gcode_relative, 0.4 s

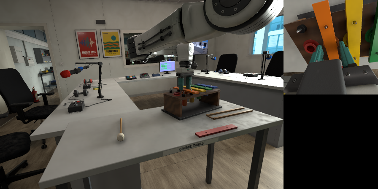R 703 -354 157, 0 0 -100, -24 -97 0, 44. Base. Camera 218 346 340, 77 -59 -25, -62 -78 -6

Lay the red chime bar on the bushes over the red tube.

G91 G1 X-37.5 Y15.5 Z23.8 A-0.1 B0.0 C-14.7 S44.5
